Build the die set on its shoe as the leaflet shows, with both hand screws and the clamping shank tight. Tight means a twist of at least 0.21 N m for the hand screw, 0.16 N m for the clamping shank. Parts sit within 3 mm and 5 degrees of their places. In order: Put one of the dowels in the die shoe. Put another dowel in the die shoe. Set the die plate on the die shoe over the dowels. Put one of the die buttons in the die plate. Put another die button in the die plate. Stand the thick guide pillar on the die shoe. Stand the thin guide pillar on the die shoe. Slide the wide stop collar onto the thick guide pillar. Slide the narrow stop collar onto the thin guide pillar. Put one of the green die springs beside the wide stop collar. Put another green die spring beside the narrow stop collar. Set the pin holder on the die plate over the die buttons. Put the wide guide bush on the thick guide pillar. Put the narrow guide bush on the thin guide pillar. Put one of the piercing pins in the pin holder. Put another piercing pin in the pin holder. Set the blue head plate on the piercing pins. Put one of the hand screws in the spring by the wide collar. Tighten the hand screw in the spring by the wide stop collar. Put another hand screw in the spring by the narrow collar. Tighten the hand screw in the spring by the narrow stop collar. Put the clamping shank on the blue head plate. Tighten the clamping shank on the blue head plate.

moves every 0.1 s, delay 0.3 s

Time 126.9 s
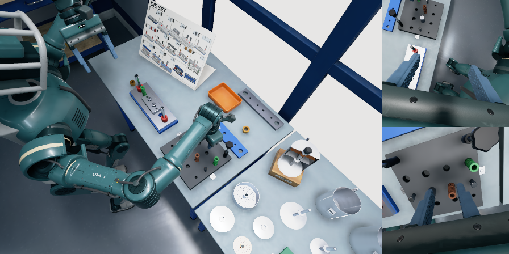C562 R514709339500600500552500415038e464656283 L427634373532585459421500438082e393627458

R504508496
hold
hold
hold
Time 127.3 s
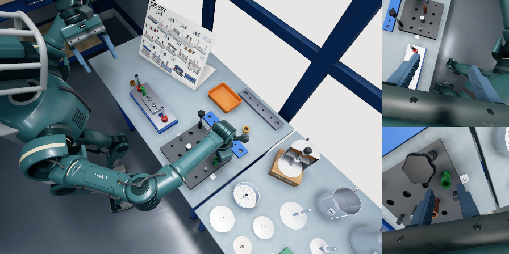C562 R524718329500600500537500407038e465660283 L427634373532585459421500438082e393627458

R500505501
R499511501
R499518501
R499521501
R500517501
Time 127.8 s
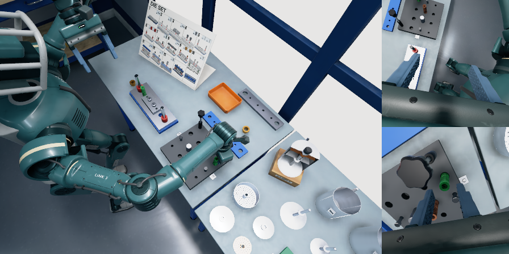C562 R524719329500600500537500407038e465660283 L427634373532585459421500438082e393627458

R500511500
R501507500
R500505500
hold
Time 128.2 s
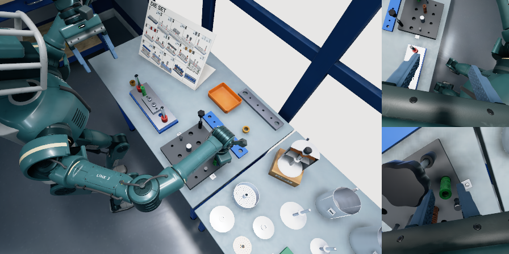C562 R523726329500600500537500407038e465664283 L427634373532585459421500438082e393627458

hold
hold
R500500500500500500462
hold
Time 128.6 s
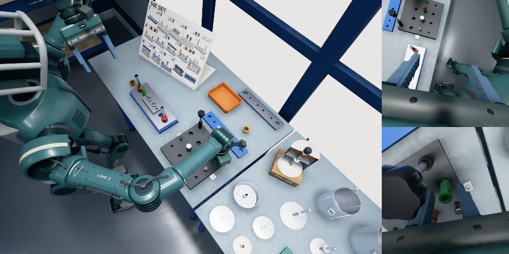C562 R523728329500600500537500407038e465664283 L427634373532585459421500438082e393627458

hold
hold
hold
hold
hold
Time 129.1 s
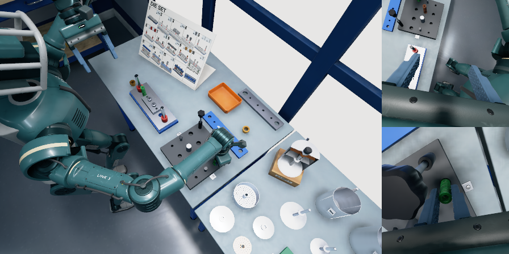C562 R523728329500600500537500407019e465664283 L427634373532585459421500438082e393627458

hold
R500492500
R500483500
R498468501500501500500
R493457503
R479452509500504500500
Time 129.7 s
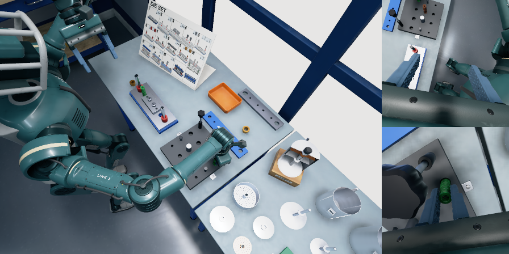C562 R524726329500600500537500407018e465663283 L427634373532585459421500438082e393627458

R465455516500508500500
R454462522500511501500
R448470526500514501500e493482494
R445478529500516501500e494483497
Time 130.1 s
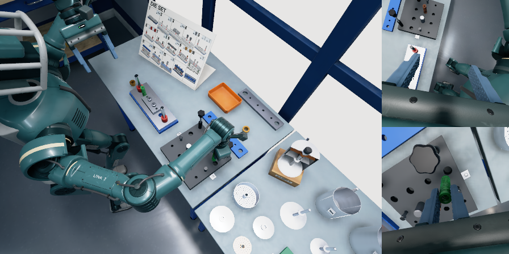C562 R519711331500600500534500406018e464657281 L427634373532585459421500438082e393627458

R443484532500518501500e497485503
R444489534500519501500e500486511
R444493537500520501500e501486516
R445497539500521501500e503486523
